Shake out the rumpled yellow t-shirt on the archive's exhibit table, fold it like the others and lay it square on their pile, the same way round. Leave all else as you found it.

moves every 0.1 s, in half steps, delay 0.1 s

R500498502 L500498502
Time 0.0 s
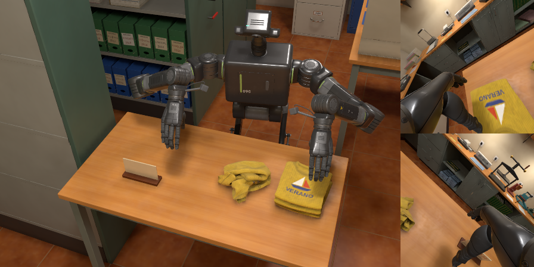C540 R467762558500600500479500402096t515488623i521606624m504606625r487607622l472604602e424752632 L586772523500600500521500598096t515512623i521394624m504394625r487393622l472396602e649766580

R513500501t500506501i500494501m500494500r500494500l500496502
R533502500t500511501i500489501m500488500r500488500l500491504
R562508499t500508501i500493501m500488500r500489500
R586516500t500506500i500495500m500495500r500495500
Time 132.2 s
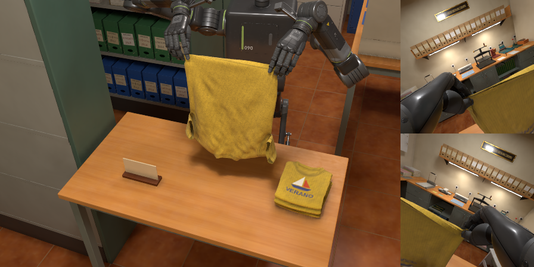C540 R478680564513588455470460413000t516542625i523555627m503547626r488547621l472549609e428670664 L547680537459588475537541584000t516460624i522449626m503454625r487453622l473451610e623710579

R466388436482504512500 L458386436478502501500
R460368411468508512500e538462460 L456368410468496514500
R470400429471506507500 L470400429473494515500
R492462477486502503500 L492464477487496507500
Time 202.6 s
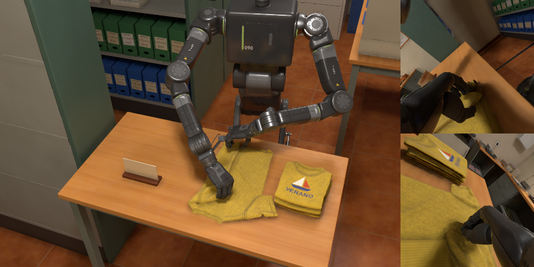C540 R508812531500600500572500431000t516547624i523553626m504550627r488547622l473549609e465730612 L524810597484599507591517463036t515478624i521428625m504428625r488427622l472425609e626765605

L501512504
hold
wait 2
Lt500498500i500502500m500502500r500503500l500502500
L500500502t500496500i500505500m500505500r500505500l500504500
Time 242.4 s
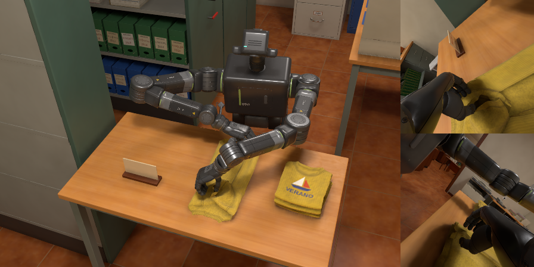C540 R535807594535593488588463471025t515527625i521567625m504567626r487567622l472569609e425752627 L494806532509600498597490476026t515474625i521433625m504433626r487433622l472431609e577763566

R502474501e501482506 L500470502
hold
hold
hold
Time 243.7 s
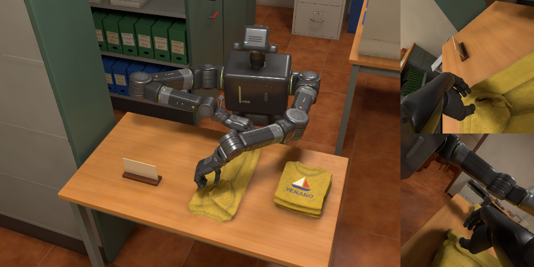C540 R535797594535593488588463471025t515527625i521567625m504567626r487567622l472569609e424750629 L494795532509600497597490476025t515474625i521433625m504433626r487433622l472431609e575759568

R502450501e501492512 L503450503e469462532
R502456500e503486512 L502456501e469458534
R502460500e503482512 L502458501e468450537
R502456501e505480513 L502452501e464442540
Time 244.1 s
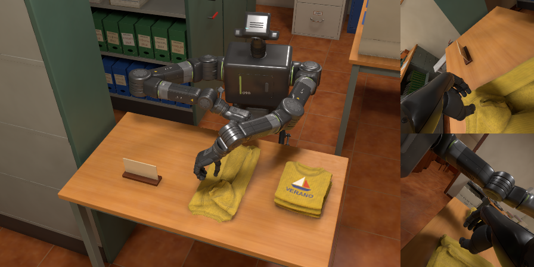C540 R535788594535593488588463471025t515527625i521567625m504567626r487567622l472569609e424748632 L494786532509600497597491476025t515474625i521433625m504433626r487433622l472431609e570752574

R503456503e505478511 L503452503e466438539
R502458501e505480511 L504450507498500500500e475442533
R502456501e505480511 L504436509496500501500e486438528
R502460500e505478511 L506434509494500501500e491440523
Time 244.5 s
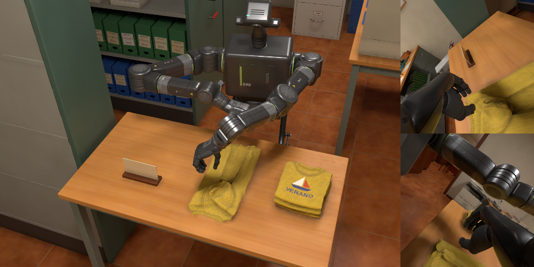C540 R535778594535593488588463471025t515527625i521567625m504567626r487567622l472569609e425743635 L494775533509600496597491476025t515474625i521433625m504433626r487433622l472431609e564738581

R504456501e505476511 L507424511494500501500e497434521
R502456501e507478511 L505424513494500501500e499434521
R502450501e507478511 L505416513494500501500e499428521
R502452501e507478511 L505422511494500501500e496432519
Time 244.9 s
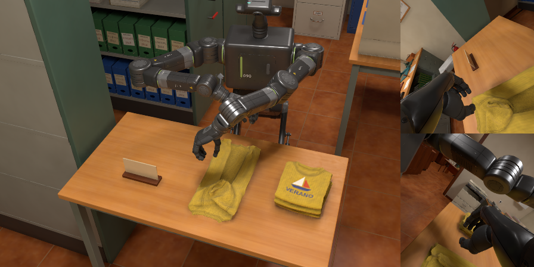C540 R535770594535593488588463471025t515527625i521567625m504567626r487567622l472569609e426738637 L495760535508599492597490477025t515474625i521433625m504433626r487433622l472431609e564725585

R502456501e506480509 L505428511494500501500e496436519
R502456500e506482509 L505428511e496436517
R502458500e508488506 L504434509496500501500e497442515
R502464500502500500500e508494506 L506444509e499450513
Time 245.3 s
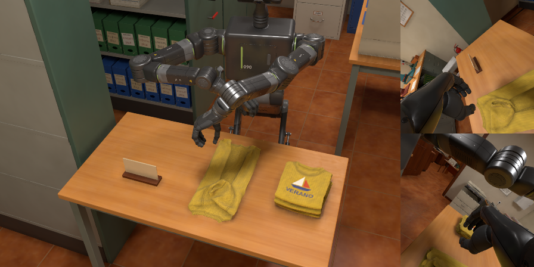C540 R535761594535593488588463471025t515527625i521567625m504567626r487567622l472569609e428734638 L495746536507599489597490477025t515474625i521433625m504433626r487433622l472431609e564712589

R502476501e508502508 L506464507498500500500e500464508
Re508512506 L505480505
hold
L502498501
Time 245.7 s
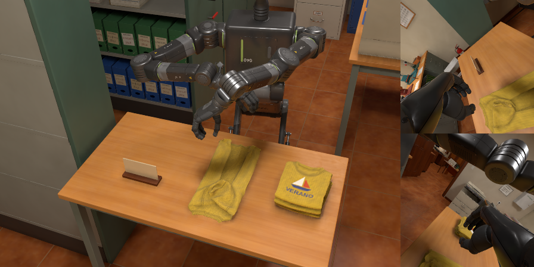C540 R535759594535593489588463471025t515527625i521567625m504567626r487567622l472569609e429736640 L495742536507599488597490477025t515474625i521433625m504433626r487433622l472431609e564708589

hold
hold
R502496501
R500500500500502502500t500499500i500501501m500501500r500502500l500502500 L511496503500498502500t500501500i500498500m500498500r500498500l500498500
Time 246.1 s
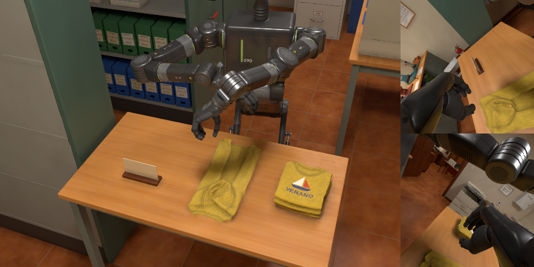C540 R535759594536593488588463471025t515527625i521567625m504567626r487567622l472569609e429736640 L495742536507599488597490477025t515474625i521433625m504433626r487433622l472431609e563707590

R496504501501506504500 L524504506500494502500
R492508500503510505500i500501500r500501500 L540514511502490501500l500499500e592548447
R486514501504514509500t500499500 L558524519502486501500
R480520501507518513500 L570528524504482501500
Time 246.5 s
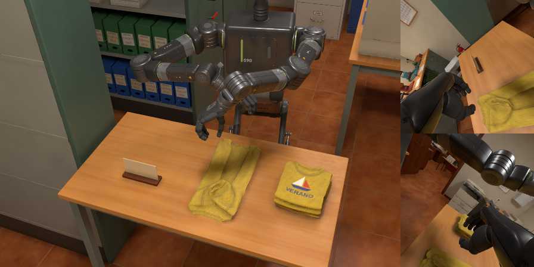C540 R534760593533594488588465466027t515526625i521568626m504568626r487569622l472571609e428735640 L500744537507599489598491481028t515474625i521431625m504431626r487431622l472429609e574713583

R474526504508522515500 L580536532505478503500
R472530505510526516500 L588542538507474502500
R468536506511530518500 L592550548507472504500
R468540506511532520500 L589552554509470504500
